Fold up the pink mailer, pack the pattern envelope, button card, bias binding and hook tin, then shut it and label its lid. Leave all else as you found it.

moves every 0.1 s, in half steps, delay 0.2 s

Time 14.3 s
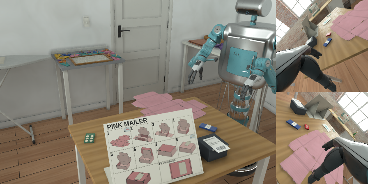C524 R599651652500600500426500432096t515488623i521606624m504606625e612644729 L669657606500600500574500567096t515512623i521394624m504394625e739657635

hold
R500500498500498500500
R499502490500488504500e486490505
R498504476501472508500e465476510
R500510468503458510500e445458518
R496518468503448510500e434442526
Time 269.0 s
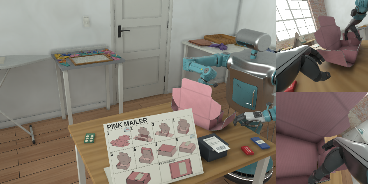C524 R590677616504600501403504478096t514489623i521604625m503606625e592634692 L644679557459581542591535522039t515480624i521426625m504426625e756636539

hold
L502472496490508497500t500496500i500503500m500504500
L501442492480518495500t500494500i500504500m500505500
L496432496474522494500i500504500m500505500
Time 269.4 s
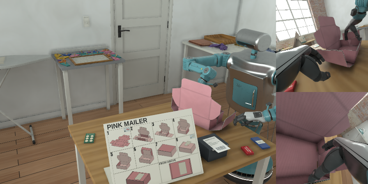C524 R590677616504600501403504477096t515490624i521604625m503606625e592634692 L644679557459581542591535522039t515480624i521426625m504426625e756636539

L486438507474524494500t500496500i500504500m500504500
L473450520476526494500t500495499m500502499
L464460528476526494500t500499500i500501500m500501500e433514480
L462474535476526496500t500497500i500502500m500502500e431510482
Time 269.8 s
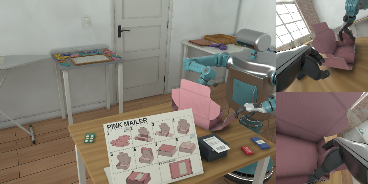C524 R589677616504600501403504477096t515490624i521604625m503606625e592634692 L643666556468589533594534502029t515475624i521431625m504431625e753636538

L467486540476526498500t501492498i500505498m500503499
L473496542474526498500t500499500i500501500m500501500
L477502540474524498500t500503501m500499501
L479506539474524498500m500498501
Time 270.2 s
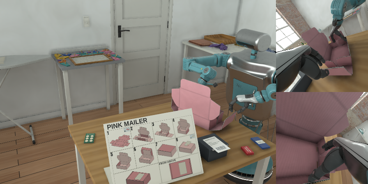C524 R589677616504600501403504477096t515490624i521604625m503606625e592634692 L636660563476595521593529478022t515471624i521434625m504434625e739639535

L481508541474524498500
L483510541474524498500
L485512541474524498500
L485512541472524500500
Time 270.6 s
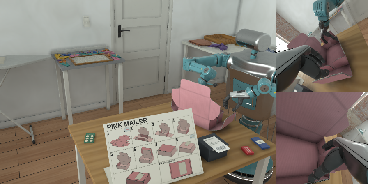C524 R589677616504600501403504477096t515490624i521604625m503606625e592634692 L632661572480598506588521456025t515473625i521433625m504433626e727640534

L483514541472522500500
L485524541472522500500
L486534537472520504500
L488548529474514508500
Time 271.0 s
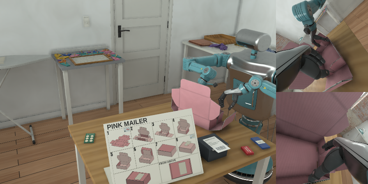C524 R589677616504600501403504477096t515490624i521604625m503606625e592634692 L629664580480597489579509439025t515473625i521433625m504433626e715640535

L491560521481508509500e492520505
L497554510488504507500
L500542502
L500530498
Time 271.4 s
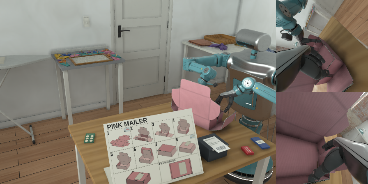C524 R589677616504600501403504477096t515490624i521604625m503606625e592634692 L627673586474593474571500430025t515473625i521433625m504433626e709643536

L498522498
L498512498
hold
hold
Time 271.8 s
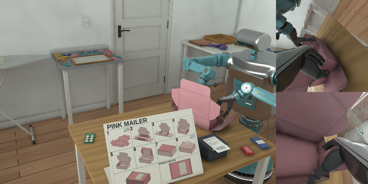C524 R589677616504600501403504477096t515490624i521604625m503606625e592634692 L627680586473592472571500429025t515473625i521433625m504433626e710646537

hold
Lt500493500i500504501m500505500
hold
Lt500493500i500505500m500506500
Lt500494500i500508500m500506500
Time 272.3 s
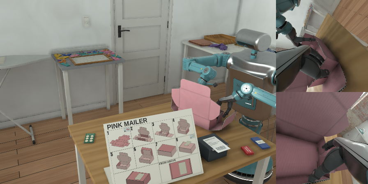C524 R589677616504600501403504477096t515490624i521604625m503606625e592634692 L627681586473592472571500429021t515471625i521435626m504435626e711646537

Lt500495500m500506500
Lt500494500i500507500m500506500
Lt500494499i500508499m500506499
Lt500494499m500506499
